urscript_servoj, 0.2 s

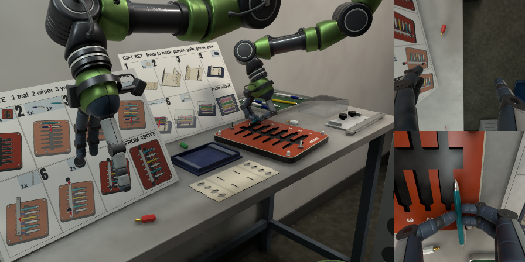R joints -42 19 59 20 -109 35, 385 100 23, 5 1 -100, 99 15 5, 6, tips 0 -13 128, 12 11 131, -12 11 130. L joints 80 38 56 -40 -95 -90, 120 828 187, 0 0 -100, -99 13 0, 126, tips 0 75 145, 12 -74 147, -12 -74 147. Torso joints 816. Base. Camera -395 1100 449, 69 -64 -34, -68 -73 -1
servoj([-0.7356, 0.3368, 1.0311, 0.3569, -1.9057, 0.6041]) # right
rq_move(243) # right
set_thumb([0.000, -0.013, 0.128]) # right
set_index([0.012, 0.011, 0.131]) # right
set_middle([-0.012, 0.011, 0.130]) # right
servoj([1.3895, 0.6631, 0.9788, -0.7007, -1.6560, -1.5777]) # left
rq_move(0) # left
set_thumb([0.000, 0.075, 0.145]) # left
set_index([0.012, -0.074, 0.147]) # left
set_middle([-0.012, -0.074, 0.147]) # left
set_torso([0.816])
set_base([0.000, 0.000, 0.0000])

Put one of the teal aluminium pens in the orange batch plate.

servoj([-0.7358, 0.3338, 1.0477, 0.3585, -1.9189, 0.6094]) # right
rq_move(255) # right
set_thumb([0.000, -0.010, 0.127]) # right
set_index([0.012, 0.009, 0.130]) # right
set_middle([-0.012, 0.009, 0.130]) # right
